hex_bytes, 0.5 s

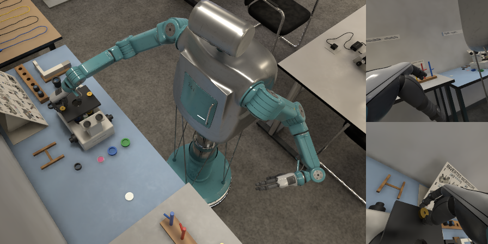R -510 1294 899, -1 100 0, -97 -1 -23, 3, tips 2 33 125, 28 58 126, 6 45 69. L 438 1320 552, -72 67 15, 63 55 54, 96, tips 15 12 123, 21 -106 124, 4 -106 125. Base. Camera 1471, 5 84 54, 100 -6 0

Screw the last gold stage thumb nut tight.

800800800800800800FFF8527EE7EA7A182A7F3800800800800800800800800800000800800800800800800800800800800800800
